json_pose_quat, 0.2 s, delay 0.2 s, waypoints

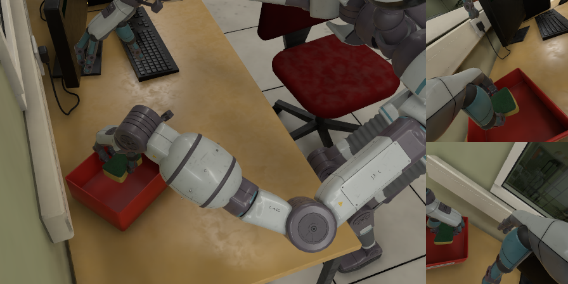R 833 -236 306, 0 0 -100, 100 0 0, 119, tips 21 -14 152, 30 130 154, 6 130 155. L 883 -50 112, 0 0 -100, -56 83 0, 42, tips 21 -26 154, 30 -89 155, 5 -89 155. Camera 944 791 1105, -24 -62 -75, -94 35 1
{"right": {"position": [0.833, -0.236, 0.306], "rotation": [0.000, 0.707, 0.707, 0.000], "gripper": 0.119, "thumb": [0.021, -0.014, 0.152], "index": [0.030, 0.130, 0.154], "middle": [0.006, 0.130, 0.155]}, "left": {"position": [0.883, -0.050, 0.112], "rotation": [0.000, 0.291, -0.957, 0.000], "gripper": 0.042, "thumb": [0.021, -0.026, 0.154], "index": [0.030, -0.089, 0.155], "middle": [0.005, -0.089, 0.155]}}

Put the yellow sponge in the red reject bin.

{"right": {"position": [0.833, -0.237, 0.306]}, "left": {"position": [0.882, -0.051, 0.074], "gripper": 0.028, "thumb": [0.021, -0.032, 0.153], "index": [0.030, -0.087, 0.154], "middle": [0.005, -0.085, 0.154]}}
